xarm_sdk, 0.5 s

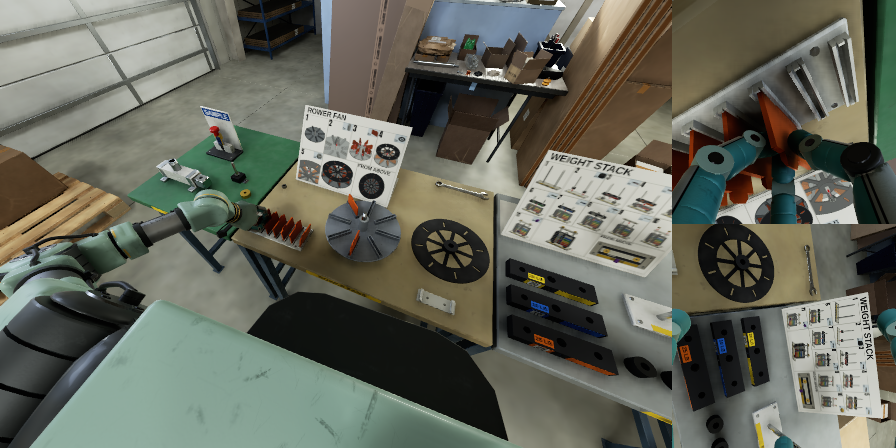R 402 -449 445, 62 26 -74, 67 -66 33, 142, tips 0 -82 147, 71 41 147, -71 41 147. L 478 437 55, 56 -4 -83, 7 100 0, 5, tips 0 12 147, 8 -5 147, -8 -5 148. Base. Head 19 52. Camera 94 24 677, 57 20 -79, 33 -94 0
right.set_servo_cartesian([402.4, -448.7, 444.6, 155.9, -35.6, 59.9])
right.set_gripper_position(850)
right.move_thumb(0.0, -81.8, 146.7)
right.move_index(70.8, 40.8, 146.7)
right.move_middle(-70.8, 40.8, 146.7)
left.set_servo_cartesian([478.1, 437.4, 54.6, -179.7, 34.0, 176.1])
left.set_gripper_position(28)
left.move_thumb(0.0, 12.1, 147.5)
left.move_index(7.9, -5.4, 147.4)
left.move_middle(-7.8, -5.2, 147.8)
base.move(0.0, 0.0, 0.0)
head.move(19.1, 52.4)

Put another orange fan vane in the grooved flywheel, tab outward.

right.set_servo_cartesian([402.4, -448.6, 444.7, 155.9, -35.6, 59.9])
right.move_index(70.7, 40.7, 146.8)
right.move_middle(-70.7, 40.7, 146.8)
left.set_servo_cartesian([479.2, 425.7, 111.4, -179.8, 34.0, 175.9])
left.set_gripper_position(130)
left.move_thumb(0.0, -10.1, 133.1)
left.move_index(-20.1, 11.1, 123.9)
left.move_middle(20.3, 11.4, 123.3)
